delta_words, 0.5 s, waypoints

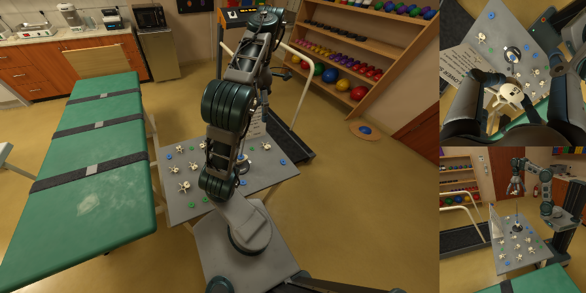R 133 366 514, 0 100 0, -93 0 -36, 46, tips 0 -32 157, 97 0 156, 0 33 157, -97 0 156. Base. Head -22 52. Camera 858, 0 78 62, 100 0 0

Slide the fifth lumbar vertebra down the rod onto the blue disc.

R down 8 near 1 close 15t500511496i500500500m500481493r500500500 B500500500
